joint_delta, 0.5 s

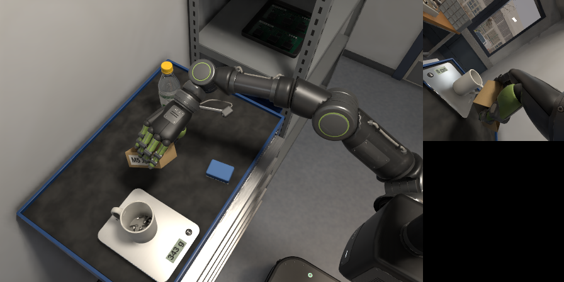R joints 123 1 20 42 47 -68 -99, 606 83 176, 19 43 -88, -3 90 44, 66, tips 16 6 113, 25 91 112, 6 85 114, -12 85 111, -28 84 97. Torso joints 780. Camera 286 380 912, 27 -46 -85, -84 -54 2

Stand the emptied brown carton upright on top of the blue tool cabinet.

R566532486692446672252483t502532496i499491501m500491499r500498500l500501500
